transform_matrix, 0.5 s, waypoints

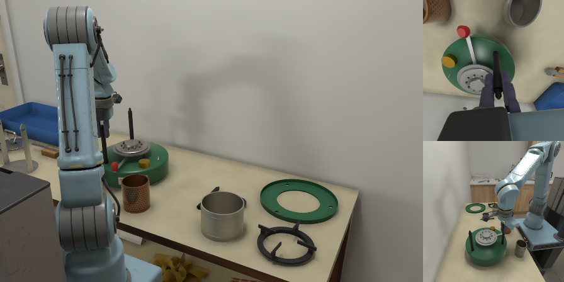R 417 251 169, 0 0 -100, -40 92 0, 12. Camera -472 -569 668, 81 41 -41, 46 -89 1
matrix: -0.916 -0.401 -0.001 0.417 -0.401 0.916 0.002 0.251 0.000 0.003 -1.000 0.169; gripper: 0.012

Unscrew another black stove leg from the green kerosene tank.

matrix: -0.249 -0.969 0.000 0.420 -0.969 0.249 0.001 0.255 -0.001 0.001 -1.000 0.169; gripper: 0.000
